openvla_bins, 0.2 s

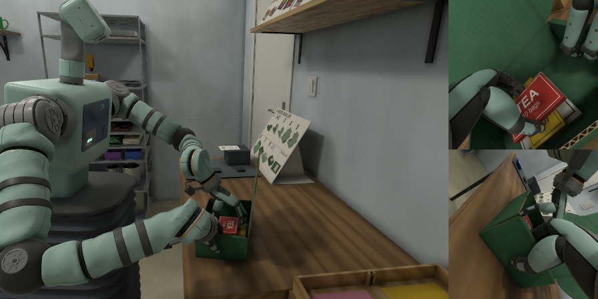R -16 243 768, 32 84 45, 11 -50 86, 7, tips 12 29 104, 17 49 105, 4 50 105. L 10 215 881, -2 96 27, -99 -5 12, 53, tips 13 -7 105, 18 -72 106, 4 -72 105. Camera 1276, 2 -96 -27

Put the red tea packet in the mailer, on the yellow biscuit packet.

128 128 128 128 128 128 0 128 128 128 128 128 128 128 128 128 127 128 129 128 128 128 121 128 128 128 128 128 128 128 128 128
